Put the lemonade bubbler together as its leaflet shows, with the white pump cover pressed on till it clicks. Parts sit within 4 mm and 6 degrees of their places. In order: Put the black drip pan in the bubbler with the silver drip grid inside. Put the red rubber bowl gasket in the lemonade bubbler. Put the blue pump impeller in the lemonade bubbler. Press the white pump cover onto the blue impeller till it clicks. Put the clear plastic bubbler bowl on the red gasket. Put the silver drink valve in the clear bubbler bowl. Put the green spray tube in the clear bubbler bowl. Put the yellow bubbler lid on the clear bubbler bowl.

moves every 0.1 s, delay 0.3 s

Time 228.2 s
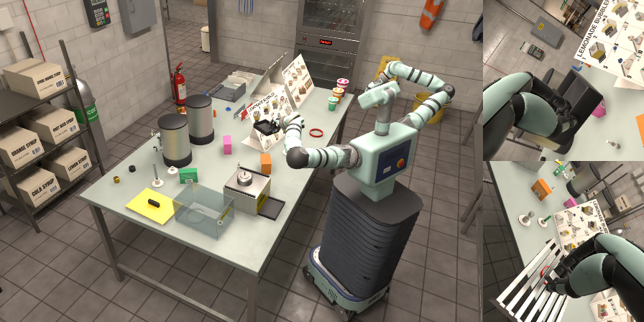C538 R686738704500600510400501494006t513529606i516547605m504547605e771713672 L541749626469593521545534418000t513466603i517457605m503457605e560715527

B490529539
B486538551
B482545561
B480549567
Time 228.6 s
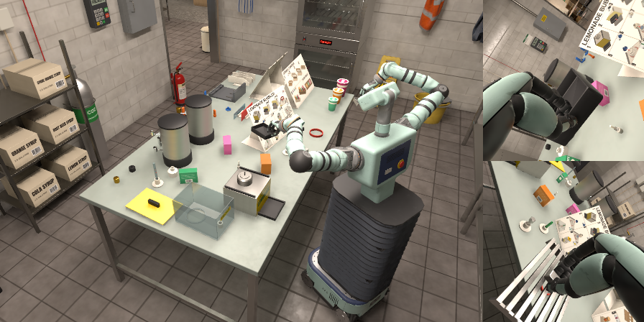C538 R675741704499600507401500487006t513529606i516547605m504547605e760713672 L536748615466593516551533420000t513466603i517457605m503457605e561715511

B479551570
B479551570
B480548567
B482544561
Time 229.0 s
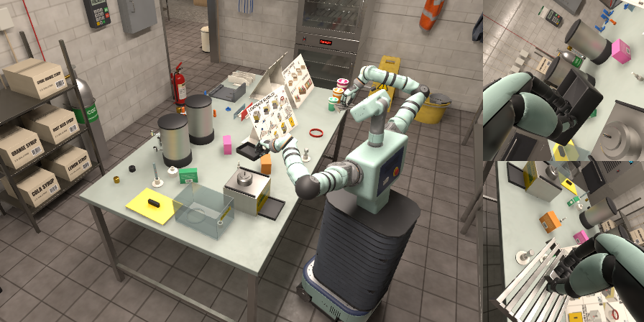C538 R642739681498600508405501469006t513529606i516547605m504547605e729713667 L521749569464593512564533431000t513466603i517457605m503457605e566715470

B485538552
B489529540
B493519527
B497509513
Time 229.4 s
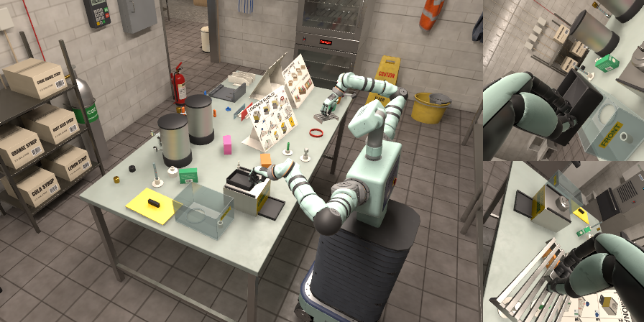C538 R612739654496600508413501451006t513529606i516547605m504547605e701713658 L515749520463593504577533445000t513466603i517457605m503457605e579715433

hold
hold
hold
hold
